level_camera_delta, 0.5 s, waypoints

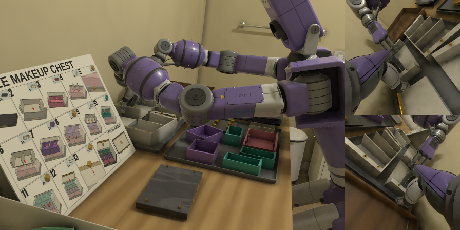R -78 388 1343, -20 98 7, -30 0 -95, 38, tips 15 21 124, 21 73 125, 4 73 125, -12 74 122. L -133 387 1182, -20 98 7, -31 0 -95, 38, tips 15 -20 125, 21 -73 125, 4 -73 125, -12 -74 122. Base. Camera 426, 3 32 95, 100 -9 0

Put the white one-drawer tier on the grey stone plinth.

R499502500500500500491t500505500i500496500m500496500r500495500 L500502500500500500490t500494500i500504501m500505500r500505500
